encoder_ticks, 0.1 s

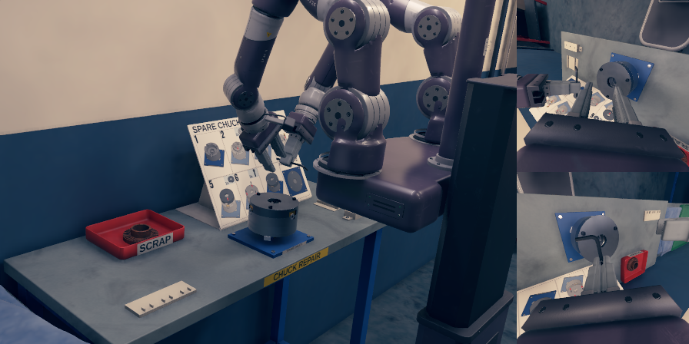R joints -4 16 46 93 56 41 -52, 398 -43 206, -5 54 -84, -14 83 54, 5. L joints 3 6 42 112 65 42 -60, 346 68 241, 1 -61 -79, -2 79 -61, 38. Torso joints 862. Base. Camera -486 1050 616, 64 -71 -30, -73 -68 7
2000,2229,2567,3104,2681,2513,1451,5,2082,2118,2529,3324,2789,2525,1365,38,862,0,0,2048

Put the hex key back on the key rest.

2006,2239,2526,3124,2507,2449,1527,0,2100,2112,2499,3352,2696,2462,1426,44,862,0,0,2048
